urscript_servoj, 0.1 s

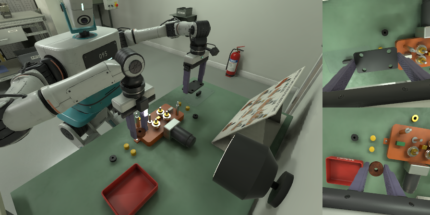R joints 102 44 -84 103 -78 102 -102, 442 -194 143, 0 0 -100, 29 96 0, 39. L joints 101 32 -85 81 -83 102 34, 522 175 146, 0 0 -100, -29 -96 0, 111. Torso joints 242. Base. Camera 692 -508 575, -35 69 -64, 89 45 -1
servoj([1.7818, 0.7615, -1.4730, 1.7946, -1.3633, 1.7721, -1.7879]) # right
rq_move(177) # right
servoj([1.7561, 0.5582, -1.4756, 1.4160, -1.4439, 1.7787, 0.5868]) # left
rq_move(33) # left
set_torso([0.242])
set_base([0.000, 0.000, 0.0000])

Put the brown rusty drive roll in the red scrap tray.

servoj([1.7803, 0.8465, -1.4880, 1.7503, -1.3929, 1.7834, -1.9212]) # right
rq_move(252) # right
servoj([1.7582, 0.5573, -1.4749, 1.4150, -1.4430, 1.7811, 0.5870]) # left
rq_move(53) # left
set_base([0.000, 0.000, 0.0003])
